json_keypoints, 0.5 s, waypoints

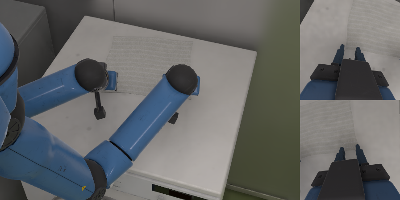R 632 -370 903, 63 14 -76, 22 -97 0, 36. L 582 -163 902, 63 14 -76, 22 -97 0, 36. Camera -246 -562 1820, 65 21 -73, 31 -95 1
{"right": {"points": [556.8, -387.4, 994.8, 625.9, -342.8, 903.0, 638.5, -397.4, 903.1]}, "left": {"points": [506.6, -180.0, 993.9, 588.4, -190.1, 902.3, 575.9, -135.5, 902.2]}}

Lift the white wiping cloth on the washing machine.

{"right": {"points": [578.3, -389.9, 963.3, 647.5, -345.4, 871.5, 660.0, -400.0, 871.6]}, "left": {"points": [532.4, -184.4, 962.0, 614.1, -194.8, 870.3, 601.6, -139.8, 870.3]}}
